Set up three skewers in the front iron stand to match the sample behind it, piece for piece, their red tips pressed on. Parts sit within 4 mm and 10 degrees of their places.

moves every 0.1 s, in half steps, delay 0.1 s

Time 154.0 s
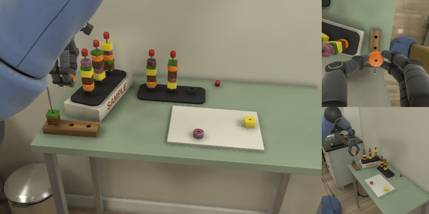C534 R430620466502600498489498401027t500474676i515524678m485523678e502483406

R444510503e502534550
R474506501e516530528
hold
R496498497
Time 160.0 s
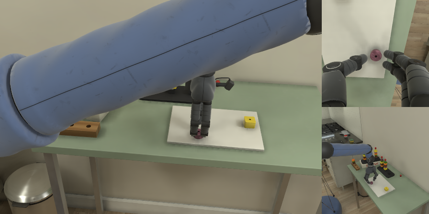C534 R532659457500600497489497401036t500470676i515529678m485529678e549529360

R497518499t500499500i500501500m500501500
Rt500504499i500497499m500497499
R496498497t500498501i500501501m500501501
Rt500502500i500497500m500498500
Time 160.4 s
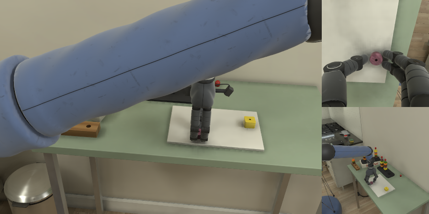C534 R532661457500600497489497401032t500472675i515527678m485528677e549531361

Rt500505499i500495499m500495499
Rt500506499i500494499
Rt500507499i500494499m500494499
Rt500506499i500495499m500495499
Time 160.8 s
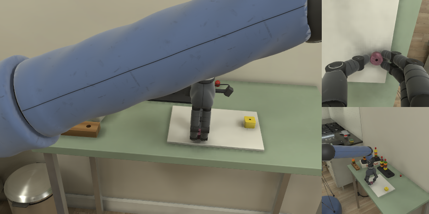C534 R532661457500600498489498401024t500476675i515522677m485524677e549531361

Rt500506498i500495498m500495499
R496480497t500507498i500494498m500495499
R496454497i500494499m500495499
R485422501t500505499i500496499m500496499
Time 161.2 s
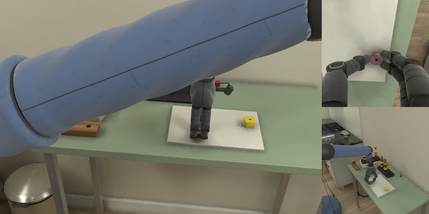C534 R532657457500600498489498401023t500477675i515522677m485523677e548528360

R468400502t500503499i500497499m500497499
R445396502t500504499
R422406504t500505498i500496499m500496499
R406422507t500506498i500495499m500495499
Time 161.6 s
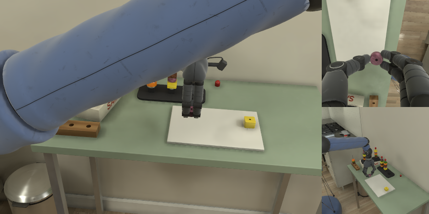C534 R520636458500600498489498401023t500477675i515522677m485523677e543516358

R395438508t500507498
R386452508i500494499m500494499
R382462508t500507498i500494498
R380470509
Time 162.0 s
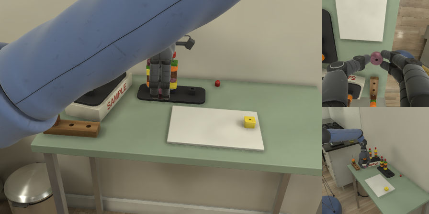C534 R497625460501600498489498401022t500477675i515522678m485523677e536506366

R378476509t500508498m500494498
R377482508
R376486509
R376490509
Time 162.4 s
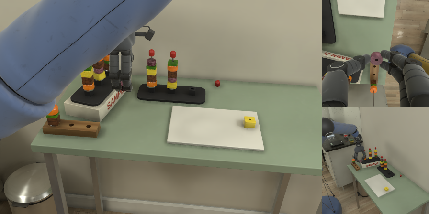C534 R470621462502600498489498401022t500477676i515521677m485523677e526495379

R376492509
R376494509
R374496509
R376498510
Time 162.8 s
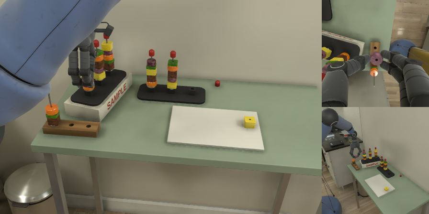C534 R443620465502600498489498401022t500477676i515521677m485523677e511485395

R376498509
R396504505e460502565
R427510504e495530560
R461510501e513534540
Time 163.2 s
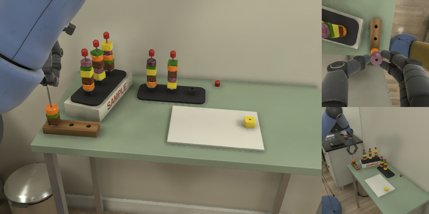C534 R421622467502600498489498401022t500477676i515521677m485523677e499483410

R485504501e514522515
hold
hold
hold
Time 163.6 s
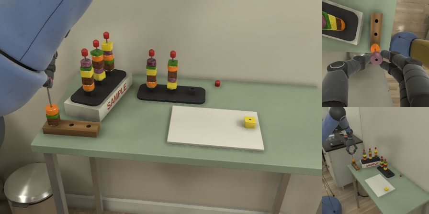C534 R420622467500600498489498401022t500477676i515521677m485523677e500485412

hold
R496502500e511516510
R496508500e518526518
R497512499e518530520
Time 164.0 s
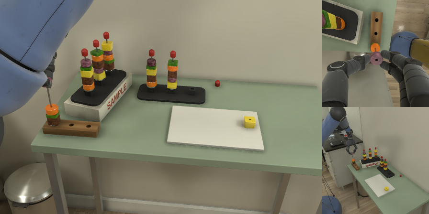C534 R419623467500600498489498401022t500477676i515521677m485523677e502488414

R497516499e519532522
R497526499e525544530
R496540497e531562541
R498556496e536582552
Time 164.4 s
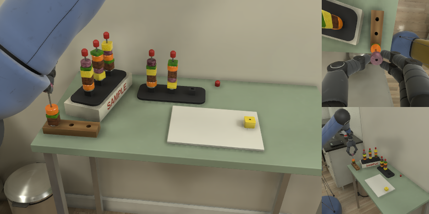C534 R419630467500600498489498401022t500477676i515521677m485523677e506497421

R499566498e527578551
R497554499e515550535
R496532497
R496512495
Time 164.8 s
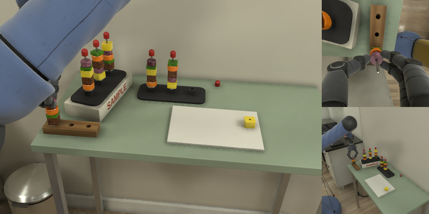C534 R419642467500600497489497401022t500478676i515521677m485523677e509508430

hold
R499498498
hold
Rt500506498i500496499m500495499
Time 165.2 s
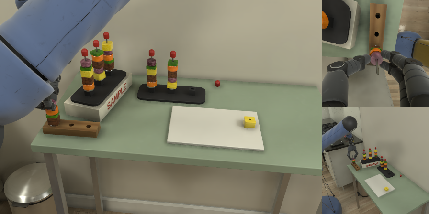C534 R419642467500600498490498401022t500478676i515521677m485523677e509508430

Rt500502500i500498500m500498500
Rt500499500i500501500m500501500
Rt500498500i500502500m500502500
Rt500497500i500503500m500503500
Rt500496500i500504500m500504500
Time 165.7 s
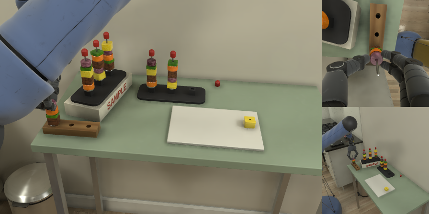C534 R419642467500600498490498401027t500475676i515524678m485525678e509508430

Rt500494500i500506500m500505500
hold
hold
hold
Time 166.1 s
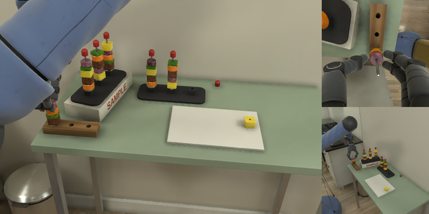C534 R419642467500600498489498401038t500469676i515529678m485530678e509508430

R499494498
R513480498t500499500
R532468498
R571476499
R605490501e583540423
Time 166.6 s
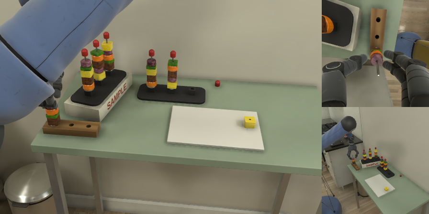C534 R425638467500600498490498401039t500468676i515530678m485530678e516508421

R623498501e588554416
R625500502e580554417
R622498504e572552419
R621496502501498497500e562554421
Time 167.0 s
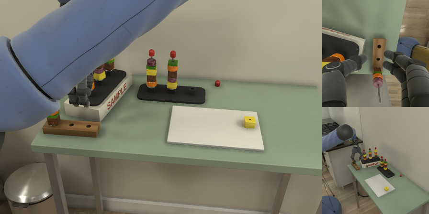C534 R452638468498600498490497401039t500468676i515530678m485530678e534520402

R623496501e556556422
R623498501e550558428
R623500501e542560435
R623498501e537560443
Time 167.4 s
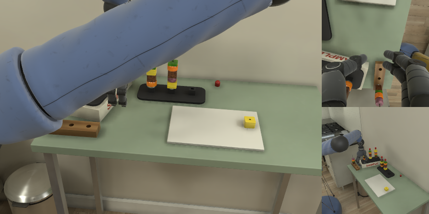C534 R479638469498600498491498400039t500468676i515530678m485530678e546533384

R620498500500498496500e528544447
R618498501e515518453
R619496503e508502456
R621496502e502490463
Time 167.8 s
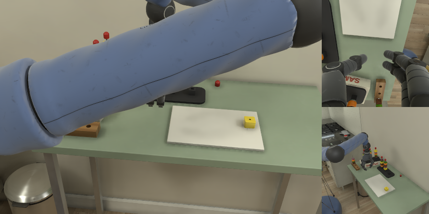C534 R506638470498600498491497400039t500468676i515530678m485530678e551539372

R623496501e492462469
R623496503500498496500e475424481
R625494502e458396496
R624494500e450392511
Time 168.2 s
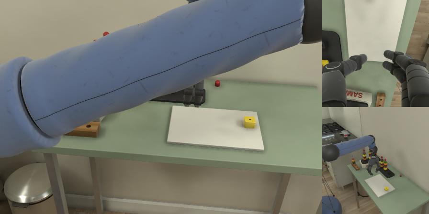C534 R533639471498600497492497400039t500468676i515530678m485530678e546525368

R626496500e466436516
R627502501
R621524502
R609542501
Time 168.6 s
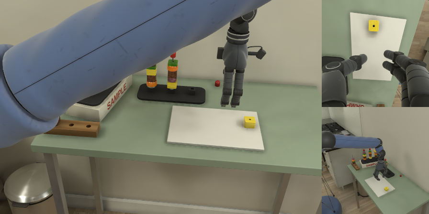C534 R560640471498600497492497400039t500468676i515530678m485530678e542518371

R571552499
R530550499
R505530497502498495500
hold
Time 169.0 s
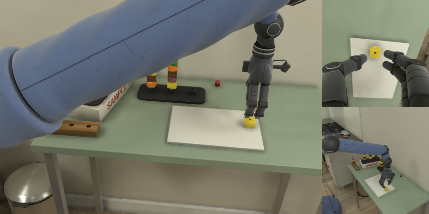C534 R574651471499600497492497400039t500468676i515530678m485530678e544523375

hold
R499496498
R499498498500500500500
R499498498
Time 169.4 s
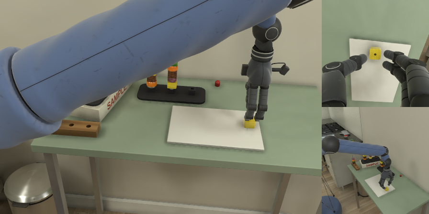C534 R574652471500600498493498400039t500468676i515530678m485530678e544523374

R499506498
R499524498
R499536498
R499534498
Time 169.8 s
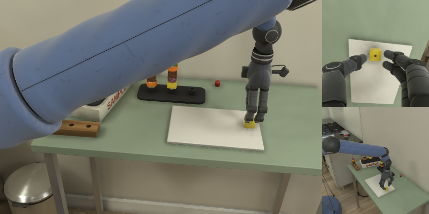C534 R574656472500600497493497400039t500468676i515530678m485530678e545526376

R496522497
R496508497
hold
hold
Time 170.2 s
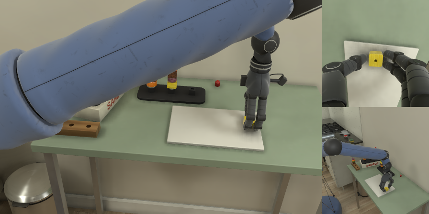C534 R574660472500600497493497400039t500468676i515530678m485530678e546528376

hold
Rt500502500i500497500m500497500
Rt500504500i500495500m500496500
Rm500496500
Rt500504500i500496500m500496500
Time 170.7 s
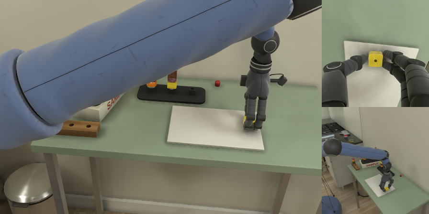C534 R574661472500600497493497400033t500471676i515526678m485527678e546528376

R496492497t500499500i500499500m500496500
R496470497t500502500i500498500m500499500
R495442498t500508497i500494498m500495498
R479412499t500514496i500491497m500492497
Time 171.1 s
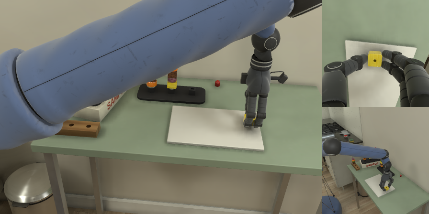C534 R574655471500600498493498400031t500472676i515525678m485525678e545525375

R461394497t500514496i500490497m500490497
R437396494t500514496i500489497m500490497
R414410497
R399428497
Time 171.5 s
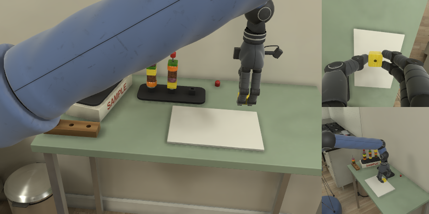C534 R561633471501600498493498400029t500473676i515524678m485525678e540513369

R391442494m500489497
R385454495
R378464496e494490501
R376472495499502503500
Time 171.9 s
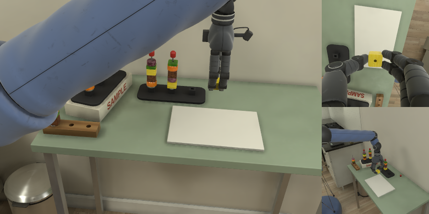C534 R536623470501600498493498400029t500473676i515524678m485525678e536507366

R375478493
R373482494
R371488495
R373492494497502504500
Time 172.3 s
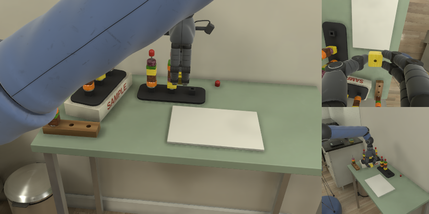C534 R509620470501600498492498400029t500473676i515524678m485525678e533502368

R373494494
R373496494
R373498494
R373498494502502504500
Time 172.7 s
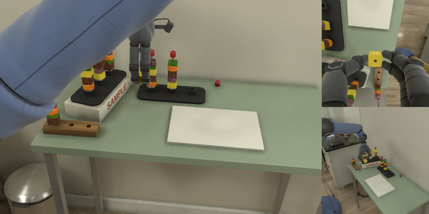C534 R482619469501600497491497400029t500473676i515524678m485525678e527496378

R373496494
R373496494
R373498494
R373498494499502503500
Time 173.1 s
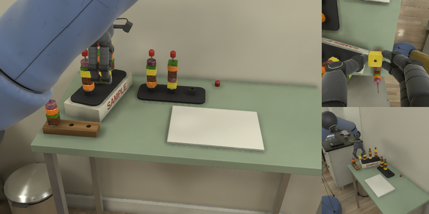C534 R455619468501600498490498400029t500473676i515524678m485525678e517489389

R373498494
R373498494e451484565
R378500494e453490564
R403504496e473508559
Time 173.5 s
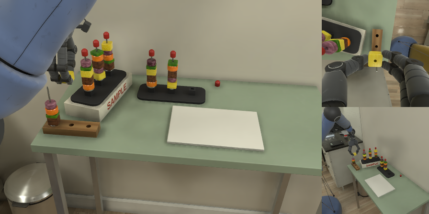C534 R428619467502600498489498401029t500473676i515524678m485525678e502482404

R433510494e501530553
R465508497e515530531
Re513518509
hold
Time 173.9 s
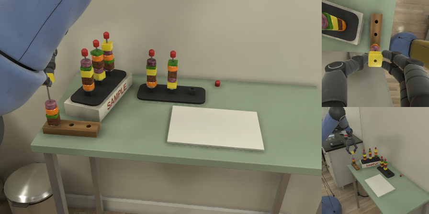C534 R420621467501600498489498401029t500473676i515524678m485525678e501485412

R496498495499500503500
hold
hold
R497502499e510510506
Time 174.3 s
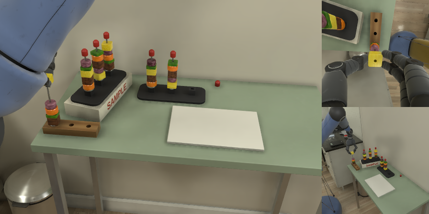C534 R419621467499600497490497401029t500473676i515524678m485525678e501486412

R498506496e517522512
R498510496e521528516
R499512498e519530517
R499516498e518532520
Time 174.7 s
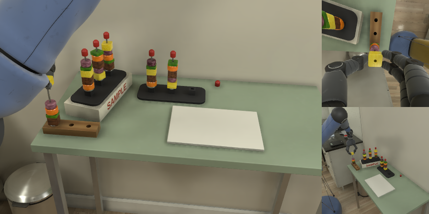C534 R420624467499600497490497401029t500473676i515524678m485525678e504490415

R496522497e520538524
R496538497e522550536
R496552497e517550541
R499548498e508536531
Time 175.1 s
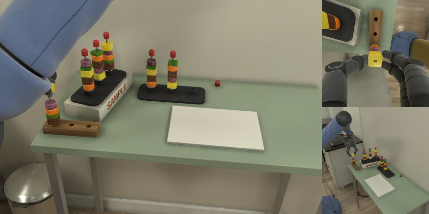C534 R419632466499600497490497401029t500473676i515524678m485525678e507499422

R499532498e504522518
R496514497e503514507
Re505508502
hold
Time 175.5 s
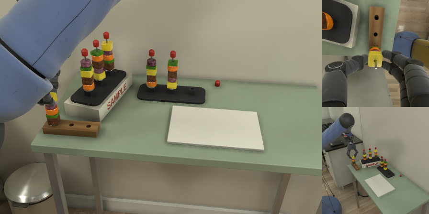C534 R419637466500600497490497401029t500473676i515524678m485525678e507502425

hold
Rt500511497i500491498m500491498
Rt500504499i500497499m500497499
Rt500499500i500501500m500501500
Rt500498500i500502500m500502500
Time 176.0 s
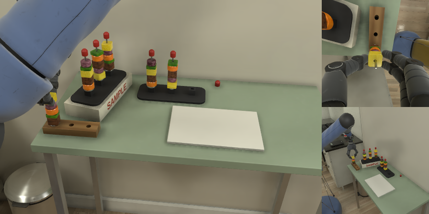C534 R419637466499600497490497401032t500472676i515526678m485526678e507501425

Rt500497500i500503500m500503500
Rt500497500i500503500m500503500
Ri500504500m500503500
hold
R499494498t500499500m500502500
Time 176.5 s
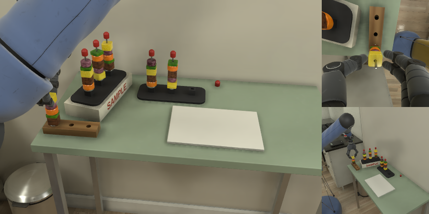C534 R419637466499600497490497401039t500469676i515530678m485530678e507501425

R499472498
R502444499
R520416508502506499500e521478446
R543402521500512500500e532484432
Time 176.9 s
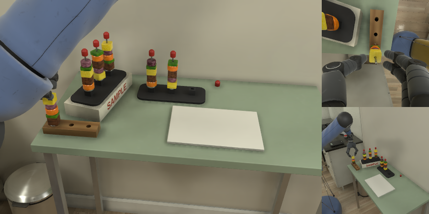C534 R422626468499600498488498401041t500468676i515531678m485531678e510497417

R570414535498518501500e540496435
R591434547499526498500e540508445
R601454554499532498500e539518457
R606468556499534498500e535522468
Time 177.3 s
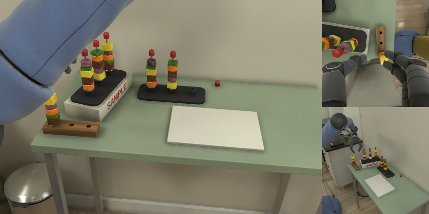C534 R440611477497600497470497405041t500468676i515531678m485531678e518498404

R609478557499538498500e518502469
R611486556501540497500e507492472
R611490556501542497500
R611496556501544497500e509506491
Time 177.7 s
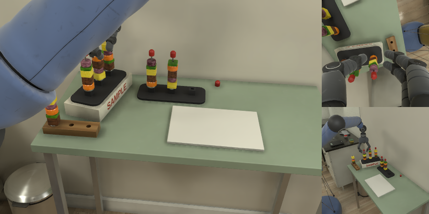C534 R464608490496600498443496418041t500468676i515531678m485531678e522499398

R613502557501544497500e498494496
R613502557501544497500e500502504
R612504557503546496500
R613508557503548496500
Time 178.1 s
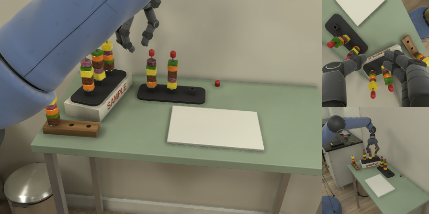C534 R489608503495600499419495442041t500468676i515531678m485531678e523500398

R613512555502548499500
R611516556502546499500
R613520555503546496500
R610524554503546496500
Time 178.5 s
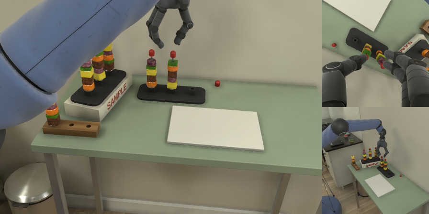C534 R514612516494600501404494473041t500468676i515531678m485531678e524506404

R607530553503546496500e505544548
R605538552503544496500e504550556
R604550550503542496500e502554559
R598558548503540496500e499560563
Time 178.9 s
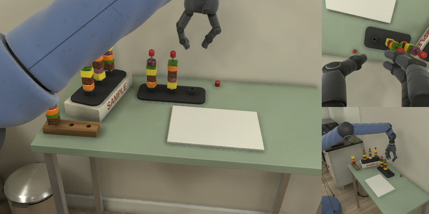C534 R538621528495600504400495506041t500468676i515531678m485531678e524515415

R588572545503538496500
R577584536503536496500
R562600528503534496500
R543608520503530496500
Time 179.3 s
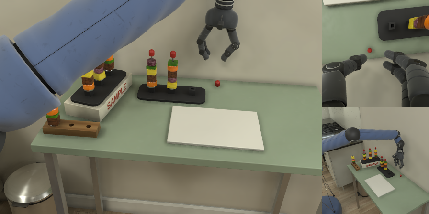C534 R555640537496600505406495533041t500468676i515531678m485531678e524529427

R522596509504522498500
R509570500504514498500
R500536496
R496510497
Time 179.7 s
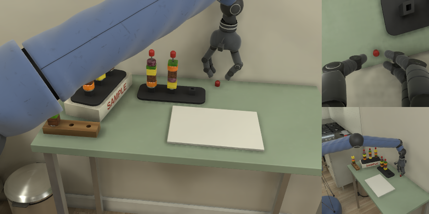C534 R558656538498600506410495544041t500468676i515531678m485531678e527538429

hold
hold
R500518500t500503500i500496500m500496500
R500534500t500511500i500489500m500489500
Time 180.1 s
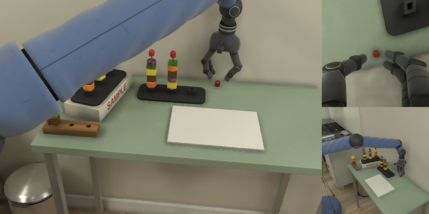C534 R558658539498600506410495544039t500468676i515530678m485530678e527539429

R500534500t500504499i500497499m500497499
R499524498t500502500i500497500m500498500
R496512497t500501500i500499500m500499500
Rt500507499i500494499m500494499
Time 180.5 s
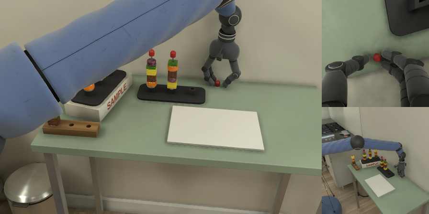C534 R559663539498600506410496544028t500474676i515524678m485525678e527542431

Rt500512496i500490497m500490497
Rt500513496i500489497m500489497
Rt500510497i500492498m500492498
R498496496502502499500t500508498i500493498m500494498
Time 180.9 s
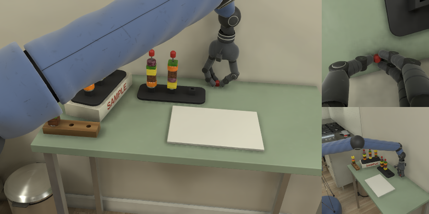C534 R558664539498600506410495544008t500485673i515517676m485515675e527542431

Rt500512495i500488496m500492497
R498478496500500500500
R498452496t500513495i500486495m500491497
R497416499i500485495e488476503
